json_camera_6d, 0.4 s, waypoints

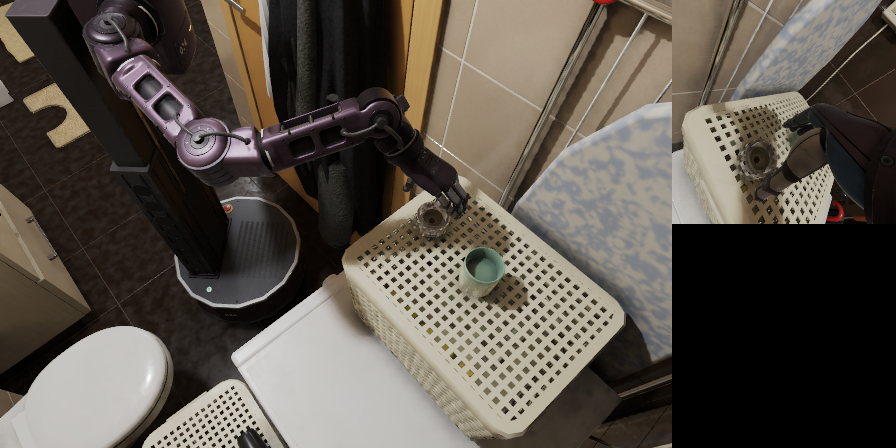R 172 -50 793, 11 54 84, 89 32 -32, 81, tips 13 -10 103, 17 86 105, 4 89 105, -10 90 102, -24 88 86. Camera 1011, -4 -51 -86
{"arm": {"position": [0.172, -0.050, 0.793], "rotation": [0.439, -0.781, 0.444, 0.892, 0.320, -0.319], "gripper": 0.081, "thumb": [0.013, -0.010, 0.103], "index": [0.017, 0.086, 0.105], "middle": [0.004, 0.089, 0.105], "ring": [-0.010, 0.090, 0.102], "little": [-0.024, 0.088, 0.086]}}

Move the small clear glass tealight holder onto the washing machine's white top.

{"arm": {"position": [0.186, -0.024, 0.831], "rotation": [0.439, -0.782, 0.443, 0.892, 0.320, -0.319], "gripper": 0.081, "thumb": [0.013, -0.010, 0.104], "index": [0.017, 0.089, 0.104], "middle": [0.004, 0.089, 0.105], "ring": [-0.010, 0.090, 0.102], "little": [-0.024, 0.088, 0.086]}}
